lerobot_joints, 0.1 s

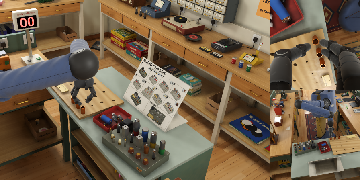R joints 27 117 -32 128 -68 19 7, 426 -631 107, 4 5 -100, -35 94 4, 27, tips 0 -23 176, 15 22 177, -15 30 178. Torso joints 606. Base. Camera -1025 -982 1127, 85 3 -53, 8 -99 6
{"j1.pos": 26.7, "j2.pos": 117.2, "j3.pos": -32.3, "j4.pos": 127.6, "j5.pos": -68.5, "j6.pos": 18.8, "j7.pos": 7.4, "grip.pos": 18, "thumb_x.pos": 0.0, "thumb_y.pos": -23.1, "thumb_z.pos": 175.7, "index_x.pos": 15.2, "index_y.pos": 22.3, "index_z.pos": 177.3, "middle_x.pos": -15.2, "middle_y.pos": 29.8, "middle_z.pos": 177.5, "t1.pos": 605.6, "forward.pos": 0.0, "left.pos": 0.0, "turn_left.pos": 0.0}

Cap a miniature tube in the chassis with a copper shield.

{"j1.pos": 25.2, "j2.pos": 118.3, "j3.pos": -32.4, "j4.pos": 127.8, "j5.pos": -66.5, "j6.pos": 18.9, "j7.pos": 7.7, "grip.pos": 18, "thumb_x.pos": 0.0, "thumb_y.pos": -26.5, "thumb_z.pos": 176.6, "index_x.pos": 15.2, "index_y.pos": 24.1, "index_z.pos": 177.8, "middle_x.pos": -15.2, "middle_y.pos": 24.2, "middle_z.pos": 178.0, "t1.pos": 606.1, "forward.pos": 0.0, "left.pos": 0.0, "turn_left.pos": 0.0}
